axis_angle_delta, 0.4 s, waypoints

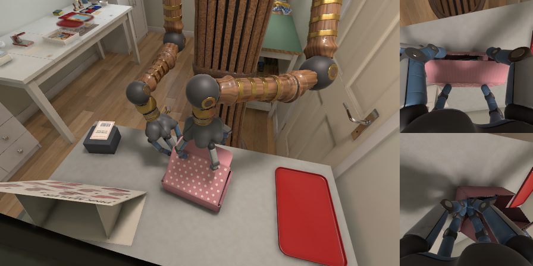R 500 -126 91, 13 45 -89, 67 62 41, 0, tips 0 -8 179, 9 1 180, -1 10 180, -9 1 180. L 534 -3 195, -16 3 -99, -56 82 12, 128, tips 0 74 179, 74 0 178, 1 -74 179, -75 0 179. Base. Camera 948 48 751, -65 -11 -75, -20 98 3

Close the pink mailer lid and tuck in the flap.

right position: 0.0 -0.1 -0.7; rotation: -0.98 -0.09 -0.20 0.6; thumb: 0.0 3.0 -2.2; index: -4.4 -0.1 -3.7; middle: 0.0 -4.5 -3.8; ring: 4.4 0.0 -3.7
left position: 0.4 0.0 0.3; rotation: 0.18 0.98 0.00 5.7; gripper: 12.8; thumb: 0.0 0.0 0.0; index: 0.0 0.0 0.0; middle: -0.1 0.0 0.0; ring: 0.5 0.0 0.0
base: -0.1 0.0 0.0
